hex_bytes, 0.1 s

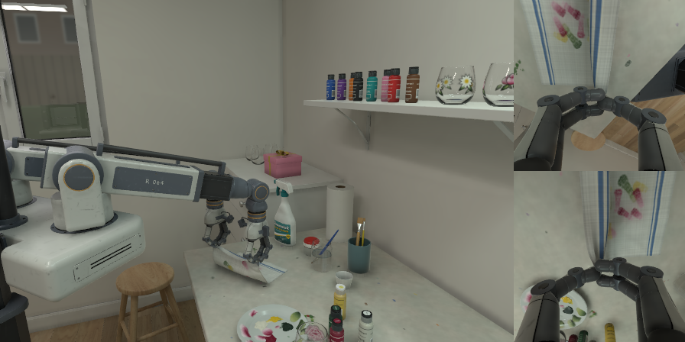R -11 550 1025, 0 100 0, 65 0 76, 0, tips 0 -8 129, 12 2 130, -12 3 130. L -160 549 1153, -1 100 0, -65 0 -76, 0, tips 0 6 129, 12 -1 130, -12 -1 130. Camera 639, -1 23 97, 100 3 0

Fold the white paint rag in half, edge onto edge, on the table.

7F881E7E980180182AFEC8008008008008008008008008008057E77E97FE7FF7B9FFF800800800800800800800800800
